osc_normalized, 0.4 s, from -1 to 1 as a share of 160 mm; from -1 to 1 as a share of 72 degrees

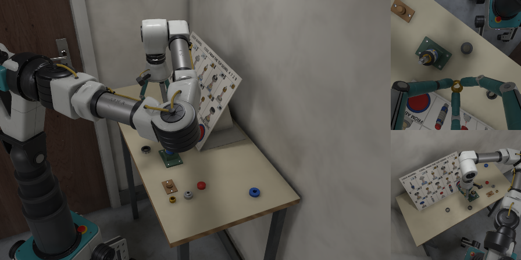R 306 -352 143, 2 0 -100, 52 85 1, 15, tips 0 -12 198, 12 8 199, -13 7 200. Base. Camera -524 -985 875, 68 40 -61, 51 -86 0

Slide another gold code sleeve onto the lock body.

[-0.164, -0.259, 0.004, 0.003, -0.001, -0.199, 1.00, 0.000, 0.000, 0.000, 0.000, 0.000, 0.000, 0.008, 0.005, -0.005, 0.000, 0.000, 0.000]
